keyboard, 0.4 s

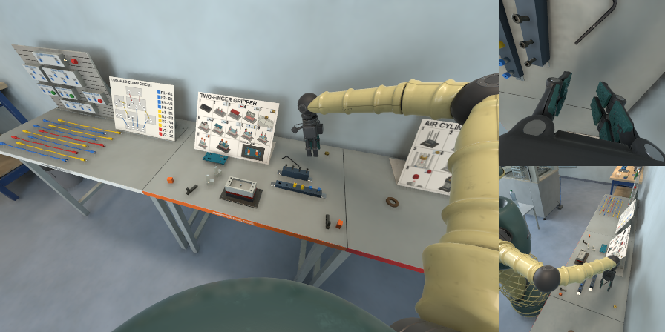R 305 605 709, 28 95 -12, 38 0 92, 46. Base. Head -6 45. Camera 705, 0 71 70, 100 0 0

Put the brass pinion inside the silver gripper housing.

> d80 f21 w45 k2 e1 l4 x5
